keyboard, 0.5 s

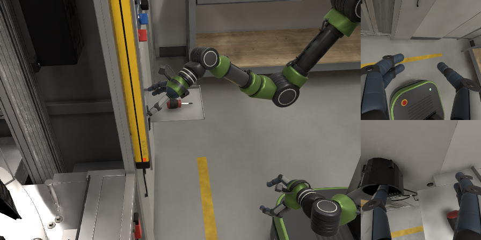R -125 714 986, -79 60 7, 9 0 100, 126, tips 0 -75 146, 12 74 147, -12 74 146. L 254 933 756, -54 68 50, 27 -42 87, 65, tips 0 42 146, 12 -41 146, -12 -40 146. Camera 1645, -2 63 78, 100 3 0

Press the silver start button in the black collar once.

R> a2 w1
